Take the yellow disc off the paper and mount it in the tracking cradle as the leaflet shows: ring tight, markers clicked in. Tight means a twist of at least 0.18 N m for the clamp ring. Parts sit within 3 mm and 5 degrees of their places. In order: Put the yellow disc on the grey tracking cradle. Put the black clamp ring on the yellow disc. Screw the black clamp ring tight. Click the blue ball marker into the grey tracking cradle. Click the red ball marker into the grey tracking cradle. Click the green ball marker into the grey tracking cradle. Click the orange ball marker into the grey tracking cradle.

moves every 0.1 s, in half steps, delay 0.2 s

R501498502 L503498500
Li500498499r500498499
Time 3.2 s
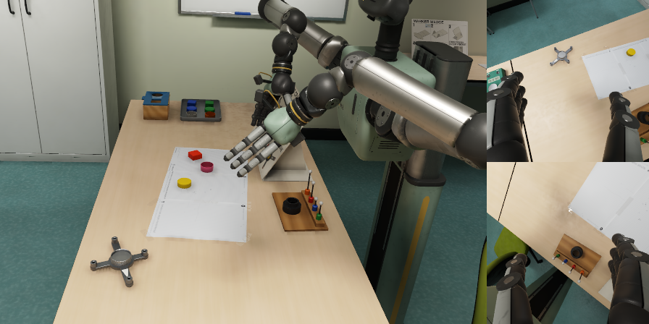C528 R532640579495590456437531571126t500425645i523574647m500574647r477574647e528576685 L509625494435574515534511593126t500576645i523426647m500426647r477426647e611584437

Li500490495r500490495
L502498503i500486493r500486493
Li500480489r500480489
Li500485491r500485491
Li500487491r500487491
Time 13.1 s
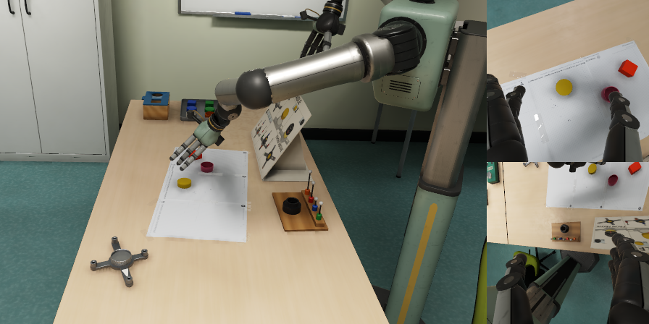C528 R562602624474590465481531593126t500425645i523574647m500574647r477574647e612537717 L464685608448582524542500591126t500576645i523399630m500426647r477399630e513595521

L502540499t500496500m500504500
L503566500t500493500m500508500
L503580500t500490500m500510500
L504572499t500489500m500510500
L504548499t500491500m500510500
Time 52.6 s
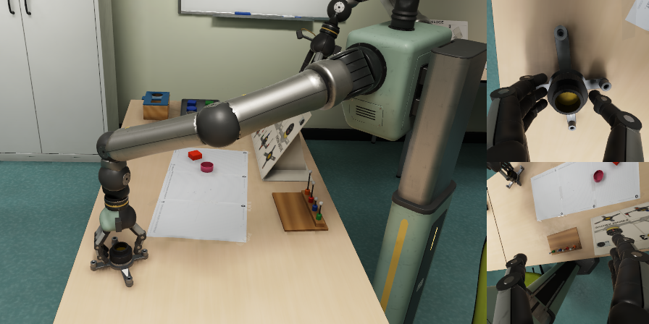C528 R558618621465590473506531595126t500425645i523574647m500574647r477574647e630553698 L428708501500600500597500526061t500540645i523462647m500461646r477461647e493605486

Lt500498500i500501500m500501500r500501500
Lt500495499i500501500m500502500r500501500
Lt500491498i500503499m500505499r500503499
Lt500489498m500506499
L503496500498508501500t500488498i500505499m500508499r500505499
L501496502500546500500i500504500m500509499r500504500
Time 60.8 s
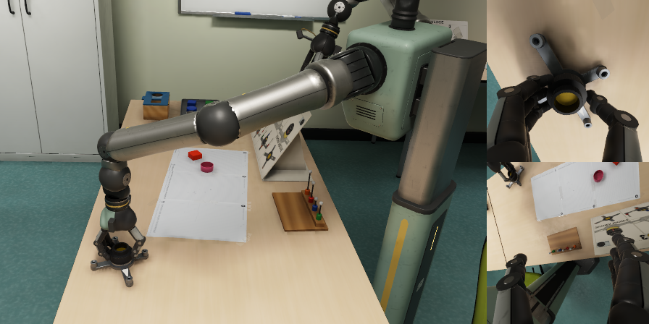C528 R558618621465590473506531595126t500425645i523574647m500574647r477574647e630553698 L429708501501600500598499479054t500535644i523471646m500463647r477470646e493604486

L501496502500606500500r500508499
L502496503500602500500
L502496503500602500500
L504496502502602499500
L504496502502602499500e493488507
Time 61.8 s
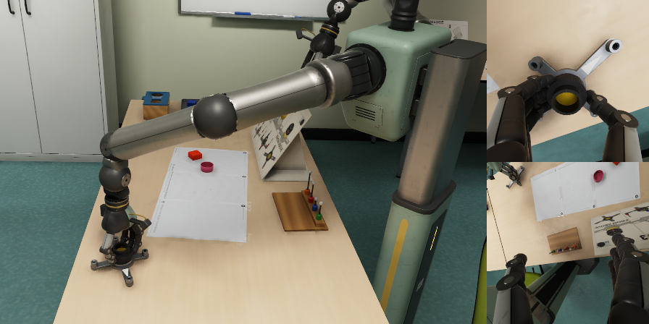C528 R557618621465590473506531595126t500425645i523574647m500574647r477574647e630553698 L428708501500600500447500415054t500535645i523471646m500463647r477471646e492600486

L506496501500604500500
L506496501500604500500
L507496500500604500500
L506496498500602500500e491488509
L506498498500604500500
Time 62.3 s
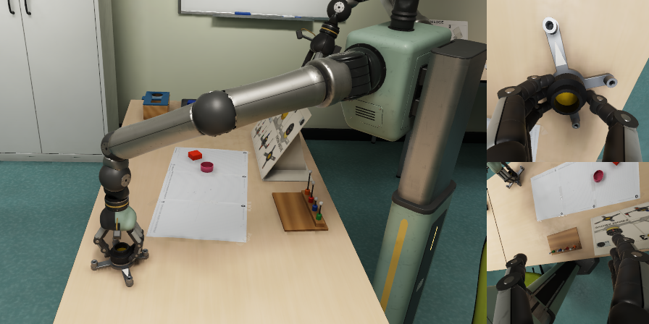C528 R558618621465590473506531595126t500425645i523574647m500574647r477574647e630553698 L428708502500600500400500505054t500535645i523471646m500463647r477471646e491598487

L503498498500604500500
L503500498499602498500
L505502496500600500500
L505502496500592500500
L504504495500582500500
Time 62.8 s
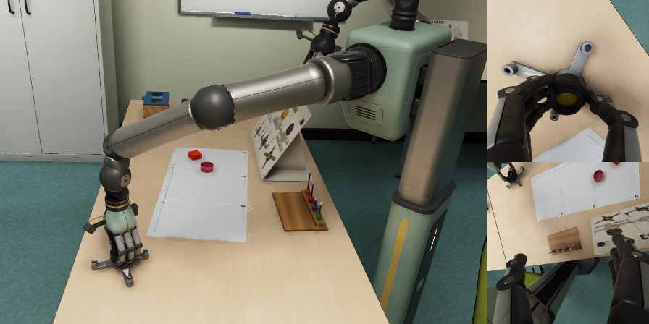C528 R558618621465590473506531595126t500425645i523574647m500574647r477574647e630553698 L428708502500600500448500585054t500535645i523471646m500463647r477471646e490596488

L502504496500570500500
L502504496500552500500
L502504496499532498500
hold
L502502496
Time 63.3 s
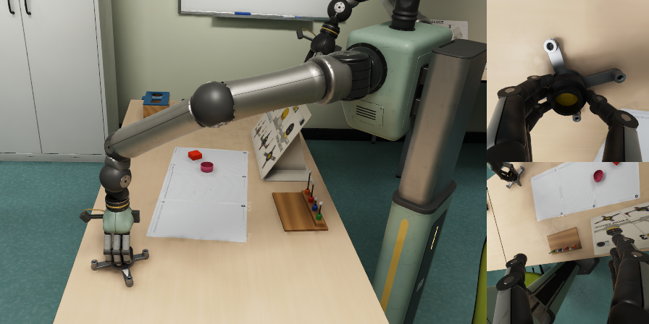C528 R558618621465590473506531595126t500425645i523574647m500574647r477574647e630553698 L428709502500600500499500600053t500535645i523471646m500464647r477472646e489595489

hold
hold
L502500496t500483496i500505499m500513498r500505499
L502498496t500494499i500502500m500505500r500502500
Lt500501500i500499500m500499500r500499500
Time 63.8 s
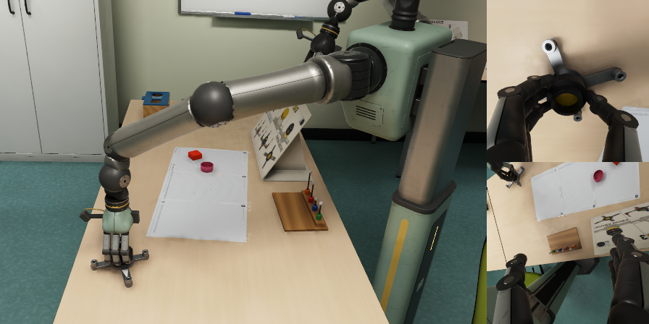C528 R558618621465590473506531595126t500425645i523574647m500574647r477574647e630553698 L428709502501600500500500600053t500535645i523472646m500464647r477472646e489595490

hold
Li500499500m500499500r500499500
Lt500499500i500498500m500499500r500499500
Lt500502500i500496500m500497500r500497500
Lt500506500i500491500m500493500r500490500
Lt500507500i500490501m500495500r500489500
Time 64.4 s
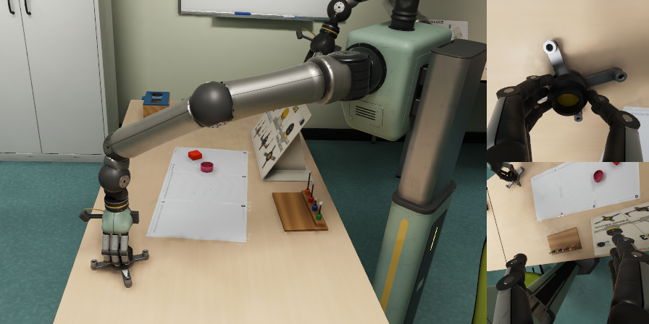C528 R558618621465590473506531595126t500425645i523574647m500574647r477574647e630553698 L428709501501600500501500600058t500538645i523470646m500462647r477470646e489595489

Lt500506500r500492500
Lt500502500m500501499
L502494503i500497500m500500499r500497500
L502484503
L503468500i500498500m500499500
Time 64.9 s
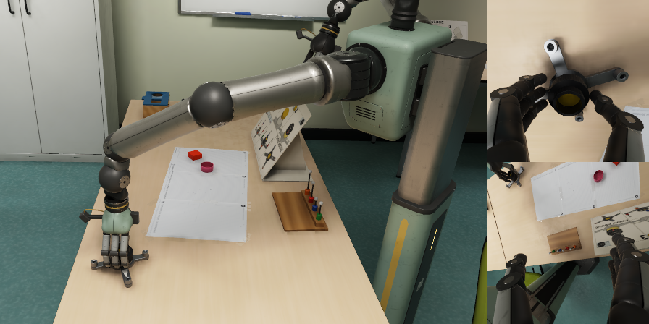C528 R558618621465590473506531595126t500425645i523574647m500574647r477574647e630553698 L428709501501600500501500600068t500544645i523460647m500458647r477460646e489595489

L502448499
L502434499
L502428499498500501500
L502432499
L500446500
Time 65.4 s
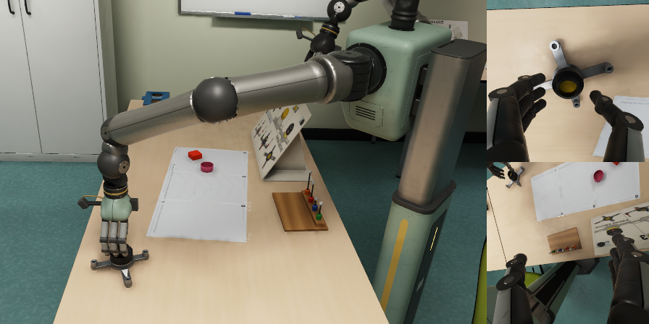C528 R558618621465590473506531595126t500425645i523574647m500574647r477574647e630553698 L428695501500600500501500600069t500544645i523458647m500457646r477458646e492589484

L502464499
L503482500
hold
hold
hold
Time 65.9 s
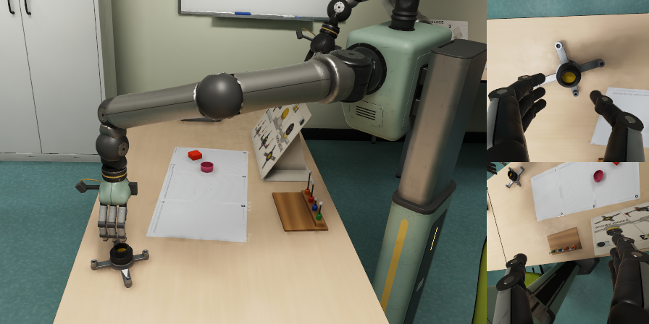C528 R558618621465590473506531595126t500425645i523574647m500574647r477574647e630553698 L428687501500600500501500600069t500544645i523458647m500457646r477458646e493587482

Lt500501500i500499500r500499500
Lt500505502i500491501m500496502r500490501
Lt500512503i500474500m500486503r500471499
Lt500525501i500452490m500476501r500454491
Lt500527499i500458488m500475499r500456487
Lt500521498i500469486m500482498r500467485
Lt500511498i500482488m500491498r500483489
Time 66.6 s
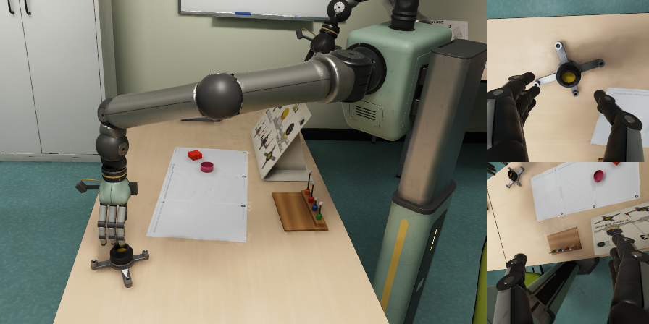C528 R558618621465590473506531595126t500425645i523574647m500574647r477574647e630553698 L428687501500600500501500600103t500560647i523423644m500439649r477423644e493587482

Lt500505499i500489492r500492493
Lt500502499
L503494500t500499500m500501500
L502476499t500495500m500505500
L502458499t500492500m500508500
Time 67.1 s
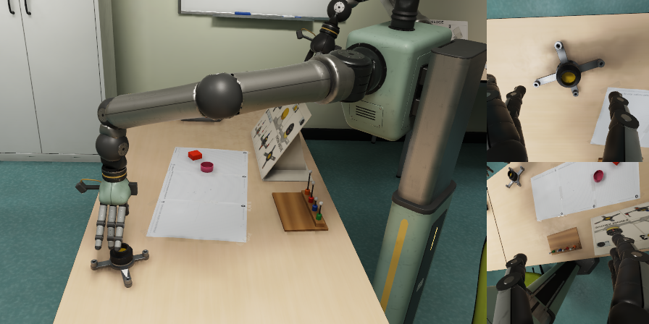C528 R558618621465590473506531595126t500425645i523574647m500574647r477574647e630553698 L428687501500600500501500600126t500575645i523397629m500426647r477401633e493587482

L503450500t500490500m500510500
L503454500t500490499m500510499
L503472500t500492499m500511499
Lt500493499m500511499
Lt500494500m500511500
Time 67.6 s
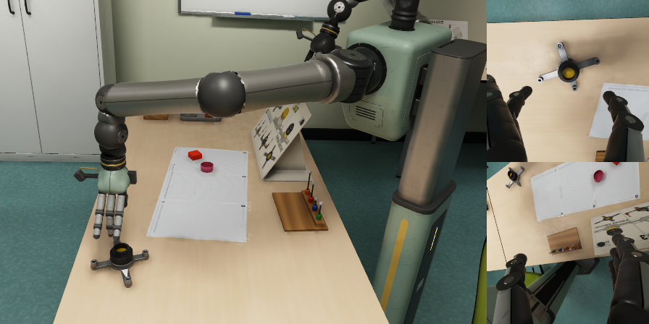C528 R558618621465590473506531595126t500425645i523574647m500574647r477574647e630553698 L428678501500600500501500600106t500563646i523397629m500440647r477401633e494585480

L502498499t500493500m500511501
Lt500493500m500511501
Lt500492500m500512500
R504496499 L504494502t500491500m500512500e497490502
R503486500e497488500 L503484500t500491500m500511500e500480503
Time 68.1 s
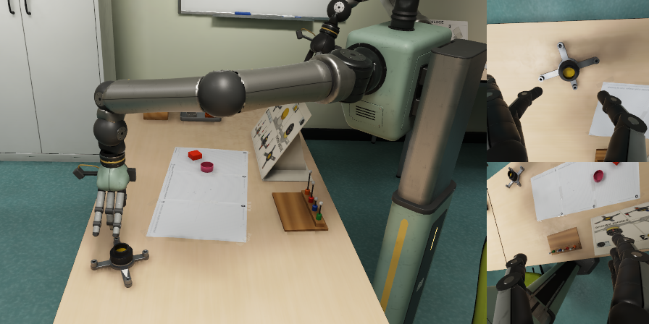C528 R558618621465590473506531595126t500425645i523574647m500574647r477574647e630553698 L428677501501600500501500600083t500555645i523397629m500454647r477401633e494585480

R503472500e497474500 L503470500t500491500m500511500e500470503
R504458499e497464500 L504458499t500491500m500512500e498462501
R504448499e499456498 L503446500t500491500m500507500e498456501
R503450500e499456498 L503448500t500491500m500505500e500458503
R503456500e497458500 L503454500t500490500m500504500e498458504
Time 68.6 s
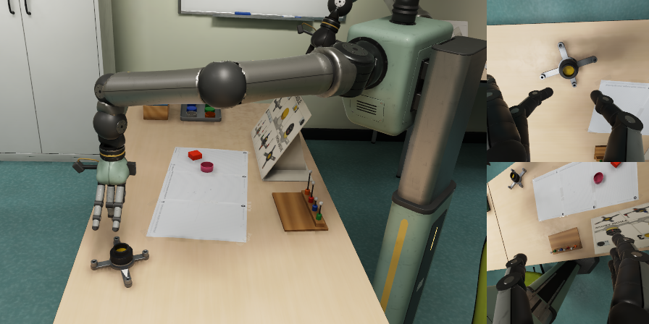C528 R558611621466590473506531595126t500425645i523574647m500574647r477574647e630545698 L428671501500600500501500600052t500543645i523397629m500473647r477401633e495576480

R503458500e497460500 L504456499t500489500e498458504
R503458500e498460501 L503456500t500488500e498458504
R503460500e498462501 L503458500t500497499m500506499r500496497e498460504
R504460499e497462500 L503458500t500492498i500502502m500513496r500498498e498460504
R504462499e497464500 L503462500t500487495i500505505m500521491r500502501e498462504
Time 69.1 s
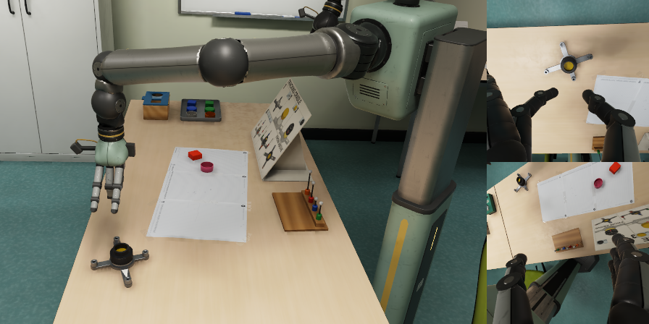C528 R557599621465590473506531595126t500425645i523574647m500574647r477574647e631534698 L428658501501600500501500600034t500529645i523397629m500478647r477401633e495565480

R504462499e497464500 L503462500t500497500i500500499m500496501r500498498e498464504
R503464500e498466501 L503462500t500499501i500498498e498464504
R504470502e497468502 L503468500e498466504
R504482502e494476502 L503480500e496472505
Lr500499499
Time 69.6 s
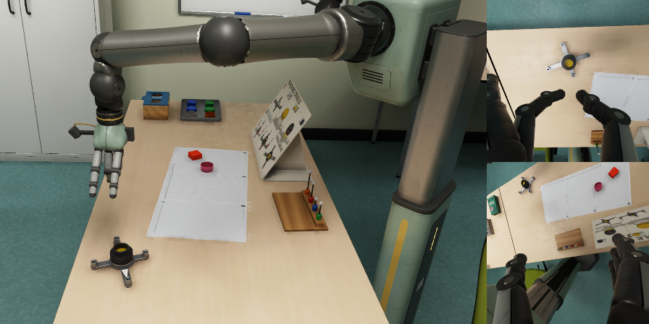C528 R557589621465590473506531595126t500425645i523574647m500574647r477574647e631524698 L428648501500600500501500600023t500523644i523399630m500482646r477399630e494555480

hold
hold
hold
R504498499
B500503506
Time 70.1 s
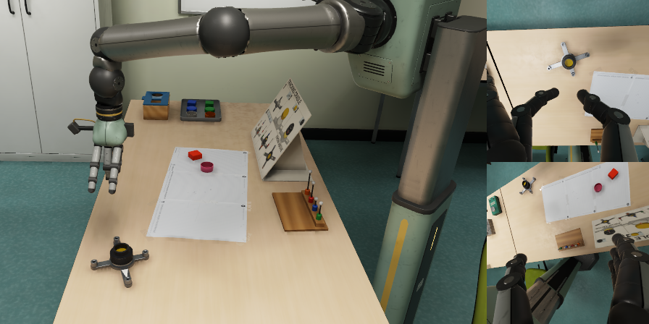C528 R557588621466590473506531595126t500425645i523574647m500574647r477574647e630523698 L428647501501600500501500600027t500523645i523397629m500479647r477398629e494553480

B498510520
B496519537
B495526550
B494531559
B494531559
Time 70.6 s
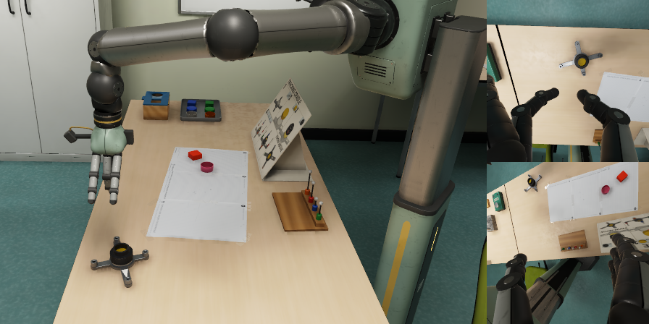C528 R549588610468590469496531595126t500425645i523574647m500574647r477574647e613523692 L432646477500600499491501600027t500523645i523397629m500479647r477398629e500553462

B494527553
B496520539
B498510521
hold
hold
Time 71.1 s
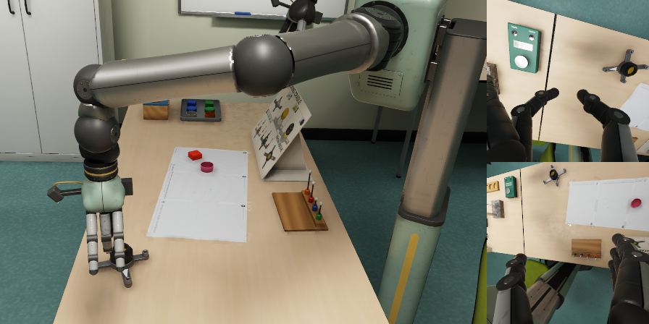C528 R536587583474590466480530593126t500425645i523574647m500574647r477574647e587523679 L443648434501600501475499597027t500523645i523397629m500479647r477397629e513553432

hold
L501502494500500500500
hold
hold
hold
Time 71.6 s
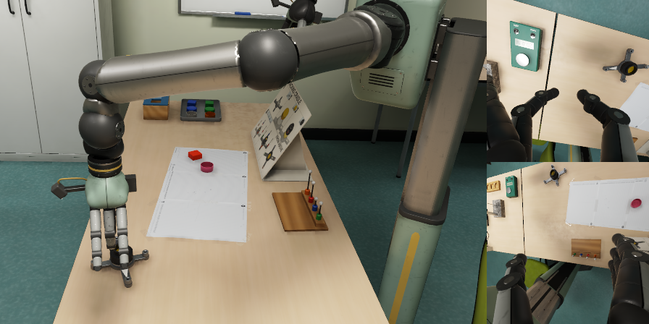C528 R536588585474590465481531593126t500425645i523574647m500574647r477574647e586523679 L443647436500600500475500597027t500523645i523397629m500479647r477397629e512553432

hold
hold
hold
hold
L501502502
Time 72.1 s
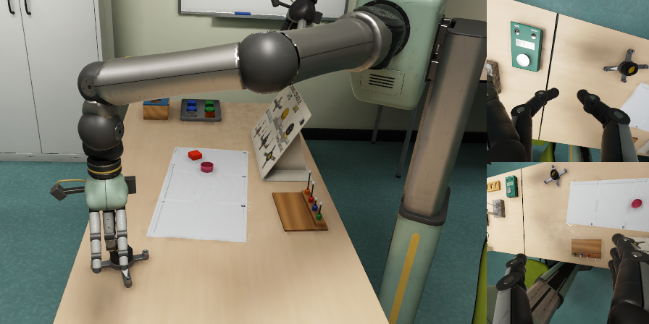C528 R536588586474590465481531593126t500425645i523574647m500574647r477574647e586523679 L443647436500600500475500597027t500523645i523397629m500479647r477397629e513553432

L501504509498498501500
L500506517498496501500
L499510526497494502500
L498516531497492502500
L498522538498490504500
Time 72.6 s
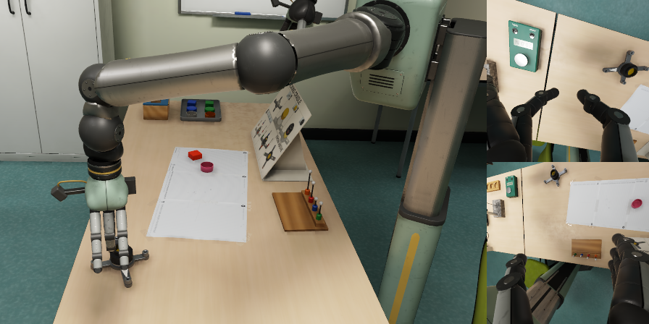C528 R536588585474590465481531593126t500425645i523574647m500574647r477574647e586523679 L442649438500600499472501596027t500523645i523397629m500479647r477397629e511554433

L498526546498488504500
L501530553498488504500
L504534564499486506500
L508538573502484506500e483522514
L514544581504482505500
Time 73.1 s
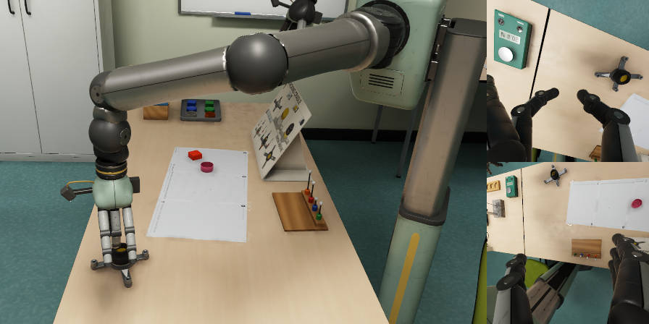C528 R536588585474590465481531593126t500425645i523574647m500574647r477574647e586523679 L441656449497600496463503593027t500523645i523397629m500479647r477397629e509555436

L521548588505480506500
L528550598507478507500
L538552608511476505500
L550554617514472502500
L562554623516470501500e488538521
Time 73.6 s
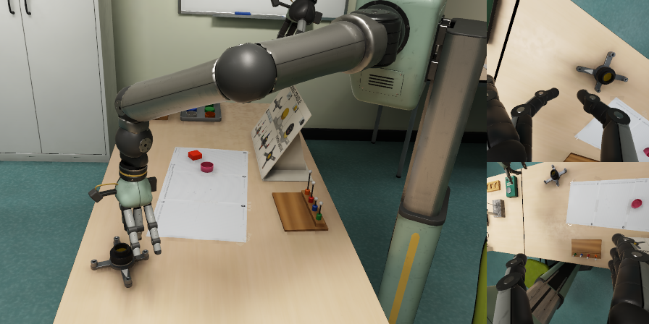C528 R536588585474590465481531593126t500425645i523574647m500574647r477574647e586523679 L445670473493600499446497584027t500523645i523397629m500479647r477397629e505561440

L574552627519466499500e491546521
L589548631524462495500e492548523
L600542632527460493500e497548520
L613538633528454487500
L618528627528450485500
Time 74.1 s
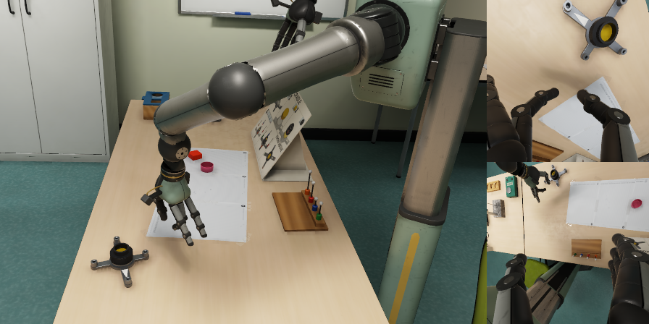C528 R536588585474590465481531593126t500425645i523574647m500574647r477574647e586523678 L466686512493599516420485558027t500523645i523397629m500479647r477397629e502574446

L624522621529446479500
L624516611529440475500
L625510602528434470500e521566512
L620504591527428466500e530568508
L613500579525424462500e533564505
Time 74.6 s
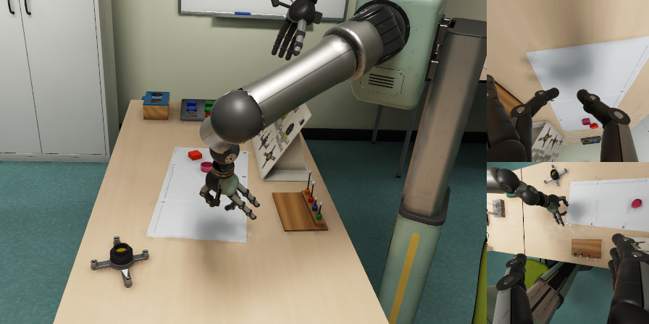C528 R536588585474590465481531593126t500425645i523574647m500574647r477574647e586522678 L495692542497593536401492512027t500523645i523397629m500479647r477397629e503585451

L606498569522422459500e536560506
L600494556519420454500e541560502
L594490548517418451500
L586488541515418449500
L581484533514416448500
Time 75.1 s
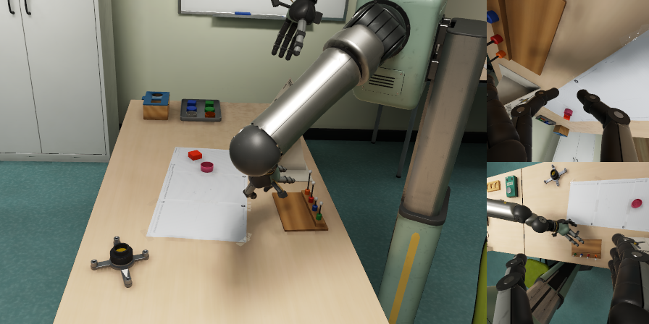C528 R536588585474590465480531593126t500425645i523574647m500574647r477574647e586523679 L526692563497584553428536440027t500523645i523397629m500479647r477397629e514606453

L575482525511416447500
L567480518509418447500
L563480512509422447500
L556480506507424448500
L552482500504426450500
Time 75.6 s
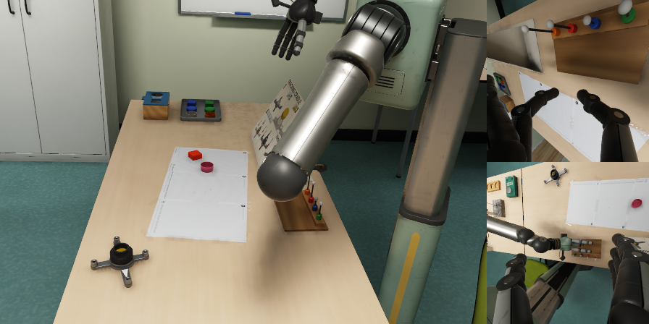C528 R536588585474590465480531593126t500425645i523574647m500574647r477574647e586523679 L546687570494581559511559420027t500523645i523397629m500479647r477397629e529618452

L548482498502430452500
L543484494501432453500
L539486489500436456500
L535488487498442460500
L532490487498446462500
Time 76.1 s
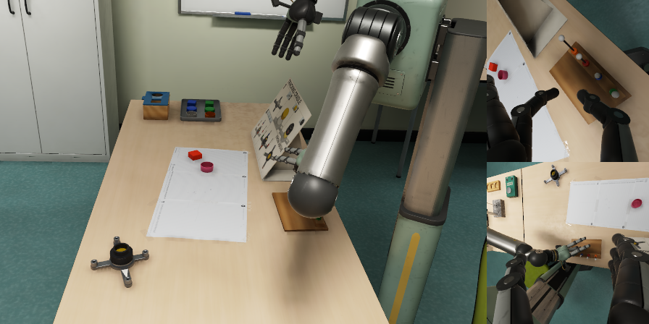C528 R536588585474590465481531593126t500425645i523574647m500574647r477574647e586523679 L557684570492582556574542448027t500523645i523397629m500479647r477397629e542623450

L529490486497452468500
L524492485496458471500
L522494486497462475500
L519494489498468480500
L517496490497474482500
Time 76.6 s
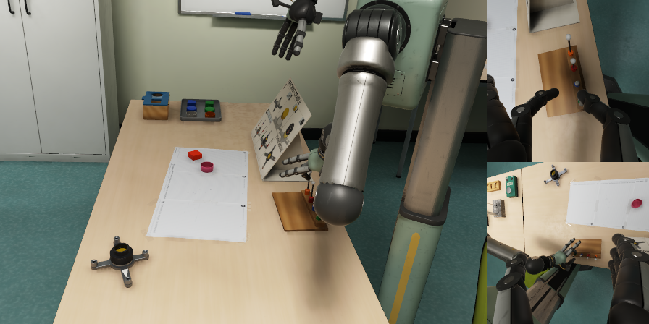C528 R536588585474590465481531593126t500425645i523574647m500574647r477574647e586523679 L566681566494586551599511493027t500523645i523397629m500479647r477397629e557626448

L511496492498480487500
L508496494497488492500
L505498496498494497500
hold
hold
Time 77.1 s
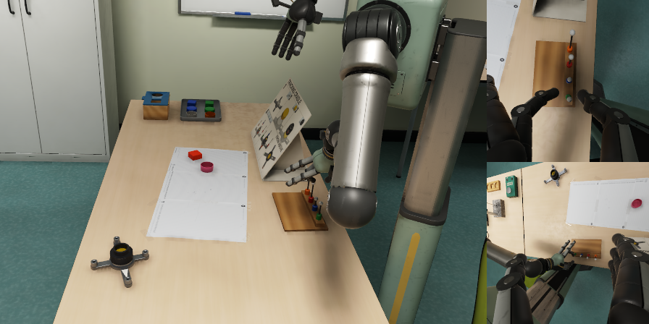C528 R536588585474590465481531593126t500425645i523574647m500574647r477574647e586523679 L568680564496588548600500509027t500523645i523397629m500479647r477397629e561627448

L502500499500500500500e493498500
hold
L503504498
L504522499
L503546500
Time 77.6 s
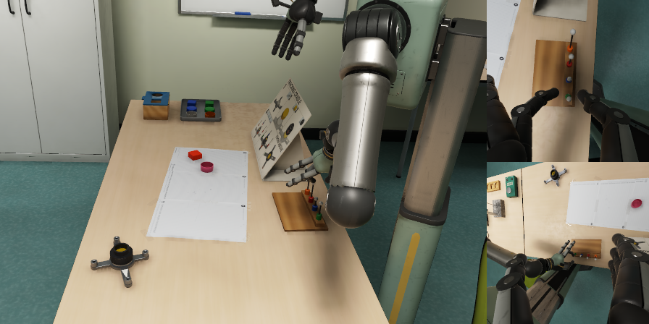C528 R536588585474590465481531593126t500425645i523574647m500574647r477574647e586523679 L568681564496588548600500509027t500523645i523397629m500479647r477397629e561626448

L503570500
L502578499e502506506
L502566499e499506508
L503542500e500504507
L503520500
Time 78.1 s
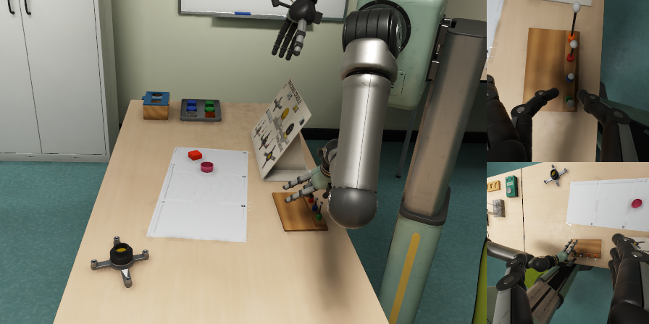C528 R536588585474590465480531593126t500425645i523574647m500574647r477574647e586523679 L568697564496588548600500509027t500523645i523397629m500479647r477397629e562627449

hold
hold
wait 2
L500498497
hold
L500500497
